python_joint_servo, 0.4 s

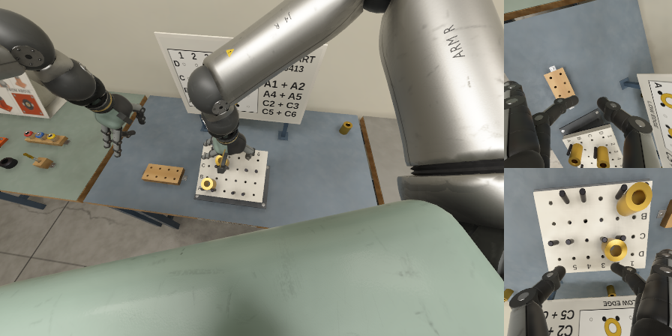R joints 115 6 -115 117 -68 2 127, 448 -17 1021, 22 -8 -97, 33 95 0, 69, tips 0 -44 145, 23 100 131, 0 43 146, -23 102 129. L joints 117 51 -115 112 -72 -5 -75, 578 283 1082, 36 3 -93, 67 -70 23, 28, tips 0 23 145, 23 -99 132, 0 -22 146, -23 -103 129. Torso joints 801. Base. Camera 120 -10 1510, 48 -10 -87, -20 -98 0
right.servo_j([2.016, 0.111, -2.002, 2.044, -1.185, 0.041, 2.210])
right.gripper.move(0.069)
right.move_thumb(0.000, -0.044, 0.145)
right.move_index(0.023, 0.100, 0.131)
right.move_middle(0.000, 0.043, 0.146)
right.move_ring(-0.023, 0.102, 0.129)
left.servo_j([2.041, 0.894, -2.003, 1.963, -1.250, -0.090, -1.306])
left.gripper.move(0.028)
left.move_thumb(0.000, 0.023, 0.145)
left.move_index(0.023, -0.099, 0.132)
left.move_middle(0.000, -0.022, 0.146)
left.move_ring(-0.023, -0.103, 0.129)
torso.move(0.801)
base.move(0.000, 0.000, 0.000)

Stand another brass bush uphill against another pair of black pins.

right.servo_j([2.112, 0.395, -2.043, 2.265, -1.201, 0.023, 2.123])
right.gripper.move(0.070)
right.move_index(0.023, 0.103, 0.129)
right.move_ring(-0.023, 0.102, 0.130)
left.servo_j([2.040, 0.896, -2.004, 1.962, -1.248, -0.091, -1.309])
left.move_thumb(0.000, 0.024, 0.144)
left.move_index(0.023, -0.103, 0.128)
left.move_middle(0.000, -0.023, 0.146)
